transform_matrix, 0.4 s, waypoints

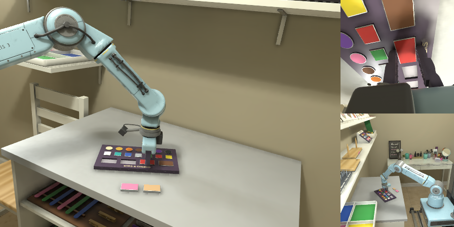R 554 -374 26, 0 0 -100, -86 -50 0, 29. Camera -145 -758 478, 86 39 -34, 45 -89 10
matrix: 0.503 -0.864 -0.001 0.554 -0.864 -0.503 0.000 -0.374 0.000 0.001 -1.000 0.026; gripper: 0.029

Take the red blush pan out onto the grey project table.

matrix: 0.503 -0.864 -0.003 0.550 -0.864 -0.503 0.000 -0.381 -0.002 0.003 -1.000 0.041; gripper: 0.000
